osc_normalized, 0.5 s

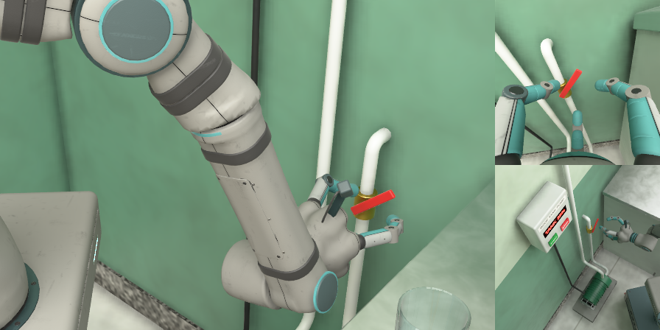R 557 318 764, 69 69 -21, 40 -61 -68, 75, tips 0 -47 179, 41 24 178, -41 24 179. Camera 273 -581 1431, 9 85 -53, 100 -9 2

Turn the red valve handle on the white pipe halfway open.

[-0.260, -0.257, 0.002, 0.000, 0.000, 0.000, 0.19, 0.000, 0.000, 0.000, 0.000, 0.000, 0.000, 0.000, 0.000, 0.000]
